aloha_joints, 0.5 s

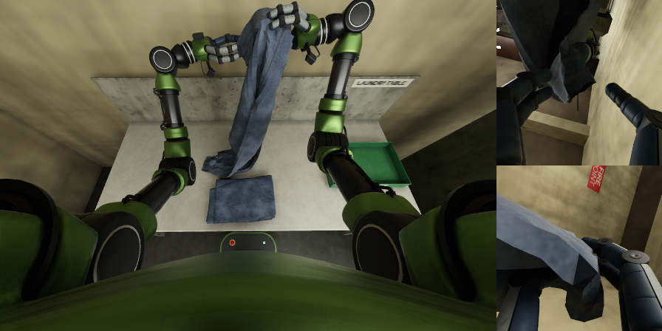R joints 6 50 90 88 -109 -72, 581 -54 780, -40 85 34, -33 -48 81, 0, tips 0 -6 141, 12 9 145, -12 10 145. L joints 4 37 96 74 -67 -125, 655 32 698, -14 -97 17, 98 -16 -9, 62, tips 0 40 146, 12 -39 146, -12 -39 146. Torso joints 819. Base. Head 0 63. Camera 101 0 984, 45 0 -89, 0 -100 0
[0.076, 0.641, 1.675, 1.293, -1.168, -2.182, 0.49, 0.000, 0.040, 0.146, 0.012, -0.039, 0.146, -0.012, -0.039, 0.146, 0.102, 0.870, 1.562, 1.542, -1.899, -1.252, 0.00, 0.000, -0.006, 0.141, 0.012, 0.009, 0.145, -0.012, 0.010, 0.145, 0.819, 0.000, 0.000, 0.000, 0.001, 1.099]

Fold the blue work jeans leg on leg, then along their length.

[0.048, 0.634, 1.696, 1.265, -1.151, -2.161, 0.50, 0.000, 0.040, 0.146, 0.012, -0.040, 0.146, -0.012, -0.039, 0.147, 0.101, 0.871, 1.564, 1.544, -1.898, -1.248, 0.00, 0.000, 0.008, 0.134, 0.012, -0.005, 0.138, -0.012, -0.004, 0.138, 0.819, 0.000, 0.000, 0.000, 0.002, 1.099]
